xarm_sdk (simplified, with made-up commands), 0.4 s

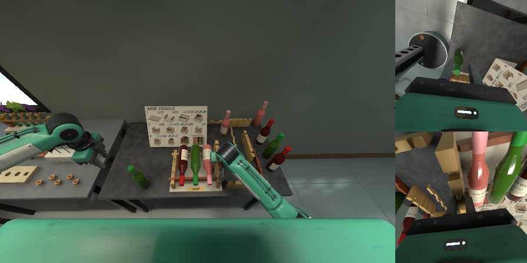R 486 -115 177, 39 1 -92, -2 100 0, 18. L 400 399 323, 0 0 -100, 99 10 0, 37. Base. Head 0 49. Camera 132 2 826, 65 0 -76, 0 -100 0
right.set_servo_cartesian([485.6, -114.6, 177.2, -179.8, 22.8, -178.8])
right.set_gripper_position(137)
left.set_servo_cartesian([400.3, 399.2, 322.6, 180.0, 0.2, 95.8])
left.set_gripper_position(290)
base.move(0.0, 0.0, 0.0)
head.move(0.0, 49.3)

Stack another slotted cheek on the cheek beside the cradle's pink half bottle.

right.set_servo_cartesian([485.7, -115.0, 163.3, -179.9, 22.9, -178.8])
right.set_gripper_position(4)
left.set_servo_cartesian([400.3, 399.1, 322.6, 180.0, 0.2, 95.8])
base.move(-0.1, -0.1, 0.0)
head.move(0.1, 49.4)
